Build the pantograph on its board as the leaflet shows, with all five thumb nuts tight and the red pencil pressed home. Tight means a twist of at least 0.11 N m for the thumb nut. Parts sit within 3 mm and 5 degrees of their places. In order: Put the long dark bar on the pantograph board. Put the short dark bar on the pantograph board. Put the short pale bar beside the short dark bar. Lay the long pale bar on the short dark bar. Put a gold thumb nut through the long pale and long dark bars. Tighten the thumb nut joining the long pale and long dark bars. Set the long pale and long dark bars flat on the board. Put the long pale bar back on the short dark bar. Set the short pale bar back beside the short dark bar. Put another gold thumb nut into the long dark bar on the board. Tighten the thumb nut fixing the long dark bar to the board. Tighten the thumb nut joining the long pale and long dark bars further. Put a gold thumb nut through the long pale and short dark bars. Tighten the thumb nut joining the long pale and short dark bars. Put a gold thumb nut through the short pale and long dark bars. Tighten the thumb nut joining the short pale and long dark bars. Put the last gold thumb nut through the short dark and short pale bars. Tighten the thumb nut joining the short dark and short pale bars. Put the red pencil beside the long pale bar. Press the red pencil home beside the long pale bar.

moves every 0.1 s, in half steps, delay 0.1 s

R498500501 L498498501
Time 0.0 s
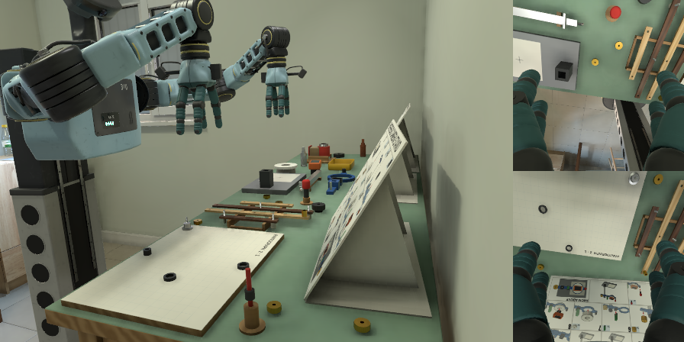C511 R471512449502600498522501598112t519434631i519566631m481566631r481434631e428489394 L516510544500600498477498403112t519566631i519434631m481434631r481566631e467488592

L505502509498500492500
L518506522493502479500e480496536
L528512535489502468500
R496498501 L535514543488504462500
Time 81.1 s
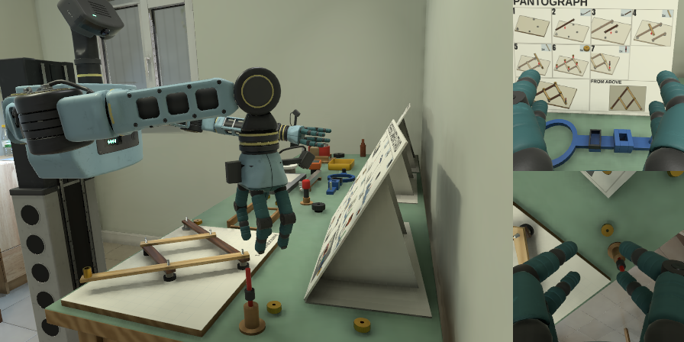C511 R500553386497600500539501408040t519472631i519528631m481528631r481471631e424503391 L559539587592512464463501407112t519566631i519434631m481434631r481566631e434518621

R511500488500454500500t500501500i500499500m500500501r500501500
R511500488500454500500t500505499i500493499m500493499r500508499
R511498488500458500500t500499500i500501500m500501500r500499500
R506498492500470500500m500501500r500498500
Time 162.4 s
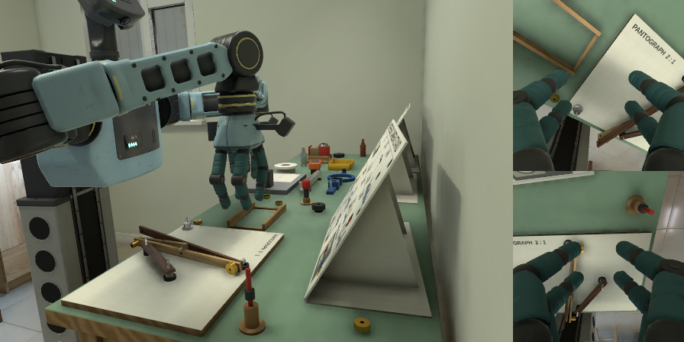C511 R492539396498600502460501408034t518475631i519525631m481525631r481475631e432500354 L489541472501600498521498402060t519538631i519462631m481462631r481538631e497501547

hold
hold
L495500497500502500500t500499500i500501500m500501500r500499500
L479508480503512501500t500497500i500505500m500505500r500495500
L459518459503526501500t500490499i500515498m500515498r500485498
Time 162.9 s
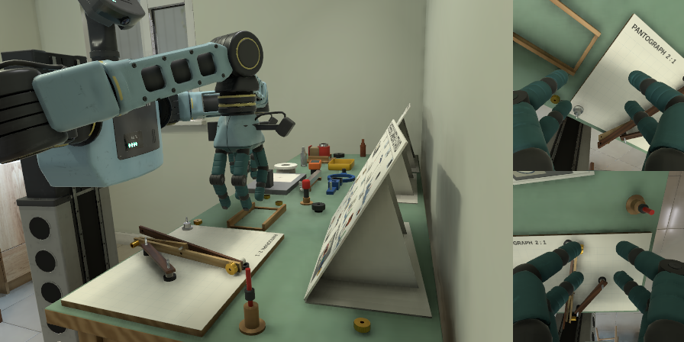C511 R492539396498600502460501408034t518475631i519525631m481525631r481475631e432500354 L488542472501600498520498402059t519537631i519462631m481462631r481538631e497501546

L445526442505536503500t500495500i500507499m500507499r500493499
L441528435505540503500t500486498i500519496m500519496r500481496
L439528436505542503500t500501501i500497501m500497501r500503501
L439526436503542503500t500501501i500498501m500498501r500502501
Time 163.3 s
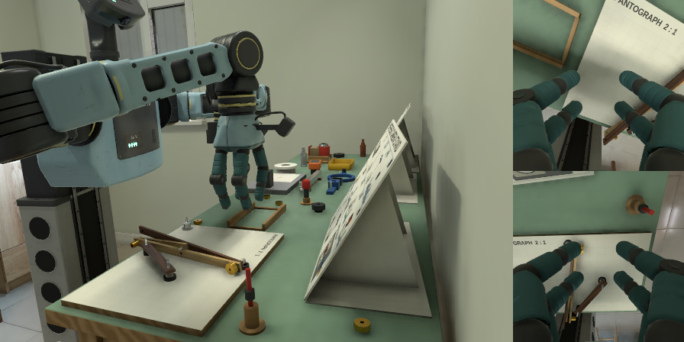C511 R492539396498600502460501408034t518475631i519525631m481525631r481475631e432500354 L481546462499600502500502400032t519525630i519477629m481477629r481523629e498502535

L437526436503542503500i500493502m500493502r500507502
L439526436503542503500t500499500i500501500m500501500r500499500
L439528436503542503500t500495499i500508499m500508499r500492499
L441530435503542503500t500496500i500503500m500503500r500497500
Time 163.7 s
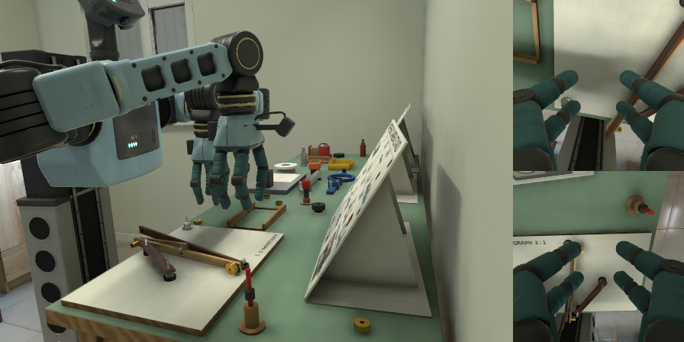C511 R492539396498600502460501408034t518475631i519525631m481525631r481475631e432500354 L471550451498600505475504403040t519528631i519473631m481473631r481527631e497503520

L443530434503540503500t500492498i500512497m500512497r500488497
L446530438503540501500t500501501i500499501m500499501r500501501
L457532453501532502500t500501501
L470536472498522501500t500501501i500496501m500496501r500504501
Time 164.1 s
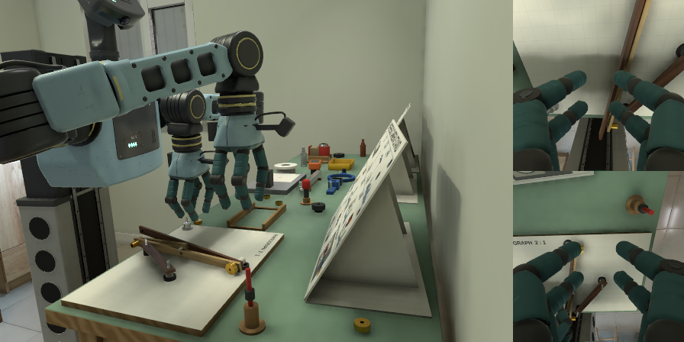C511 R492539396498600502460501408034t518475631i519525631m481525631r481475631e432500354 L462556440498600509453507412028t519524631i519479630m481479630r481521630e493505505

L480540483498514501500
L484542490498512501500i500501500m500501500r500499500
L484540488498512501500t500499500i500501500m500500501r500499500
L486538490498512501500m500500501
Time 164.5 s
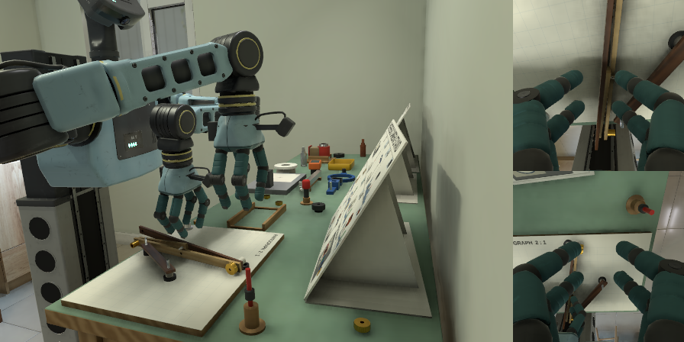C511 R492539396498600502460501408034t518475631i519525631m481525631r481475631e432500354 L459561437498600509446506416031t519524631i519477631m481477631r481523631e490508500

L489526493
Li500499500
Lm500500499r500501500
hold
